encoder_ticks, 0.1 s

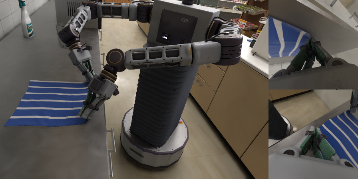R joints 79 65 -87 100 -58 58 -62, 579 -196 890, 6 69 -72, 100 -10 -1, 2. L joints 94 13 -107 75 -126 58 -102, 774 -20 890, 69 -1 -72, 2 100 0, 2. Torso joints 265. Camera 1114 354 1346, -73 -41 -55, -56 82 13
2948,2782,1054,3187,1391,2704,1343,2,3123,2197,827,2905,614,2714,885,2,265

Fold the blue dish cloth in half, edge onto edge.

2951,2783,1056,3188,1392,2708,1346,1,3126,2198,830,2905,618,2716,881,1,265
